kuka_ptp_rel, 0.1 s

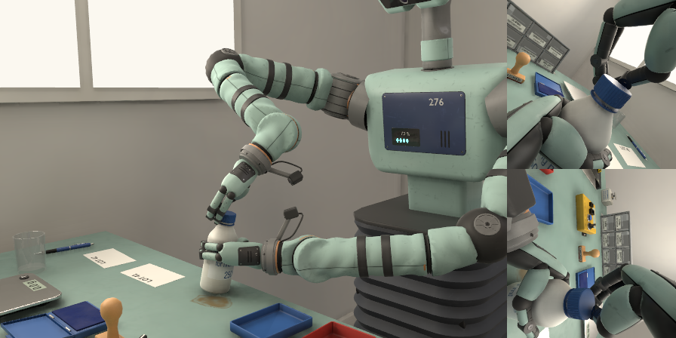R joints 104 57 -105 119 67 -89 93, 528 -182 144, 22 -52 -83, 93 37 1, 0, tips 5 44 96, 19 44 103, 6 46 104. L joints 52 6 -56 64 -145 -5 -87, 519 -208 84, -10 -99 -7, -99 11 -3, 20, tips 14 -19 101, 18 -53 101, 4 -52 102. Torso joints 232. Camera 1099 522 365, -68 -72 -14, -72 69 -2

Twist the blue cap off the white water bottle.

R: SET_thumb({thumb_x -1.6, thumb_y -5.1, thumb_z 6.8})
R: SET_index({index_x 0.9, index_y 4.9, index_z 4.6})
R: SET_middle({middle_x 0.4, middle_y 3.8, middle_z 3.6})
L: GRIP(5.3)
